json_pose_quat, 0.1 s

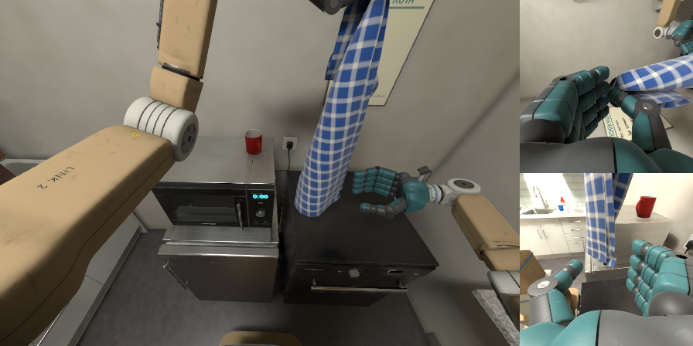R 534 -356 311, 15 96 -22, 99 -15 0, 89, tips 0 -59 180, 43 56 183, 14 56 183, -14 56 183, -43 56 183. L 556 -174 849, 6 -97 -22, 12 22 -97, 0, tips 0 16 180, 43 -5 184, 14 -5 184, -14 -5 184, -43 -5 184. Head 2 42. Camera 105 -3 794, 74 3 -67, 3 -100 0
{"right": {"position": [0.534, -0.356, 0.311], "rotation": [0.408, -0.594, -0.506, -0.474], "gripper": 0.089, "thumb": [0.000, -0.059, 0.180], "index": [0.043, 0.056, 0.183], "middle": [0.014, 0.056, 0.183], "ring": [-0.014, 0.056, 0.183], "little": [-0.043, 0.056, 0.183]}, "left": {"position": [0.556, -0.174, 0.849], "rotation": [0.062, 0.026, 0.780, -0.622], "gripper": 0.000, "thumb": [0.000, 0.016, 0.180], "index": [0.043, -0.005, 0.184], "middle": [0.014, -0.005, 0.184], "ring": [-0.014, -0.005, 0.184], "little": [-0.043, -0.005, 0.184]}, "head": [0.033, 0.732]}

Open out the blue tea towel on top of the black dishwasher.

{"right": {"gripper": 0.090, "thumb": [0.000, -0.060, 0.180]}, "left": {"thumb": [0.000, -0.007, 0.170], "index": [0.043, 0.004, 0.179], "middle": [0.014, 0.004, 0.179], "ring": [-0.014, 0.004, 0.179], "little": [-0.043, 0.004, 0.179]}}
